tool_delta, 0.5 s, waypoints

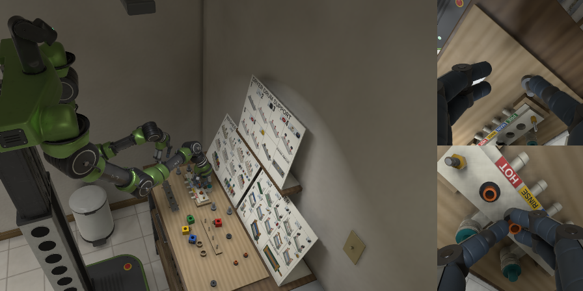R -49 1290 1211, -12 99 2, -97 -12 22, 2, tips 0 -9 145, 12 9 146, -12 11 146. L -244 1229 1334, 1 100 0, 54 0 84, 39, tips 0 29 146, 12 -27 146, -12 -27 146. Base. Camera 1353, 2 65 76, 100 -4 0

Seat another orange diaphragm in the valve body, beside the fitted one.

R503502503501502500498t500503499i500499499m500499500 L500500500500500500501t500500500i500500500m500500500 B500500500
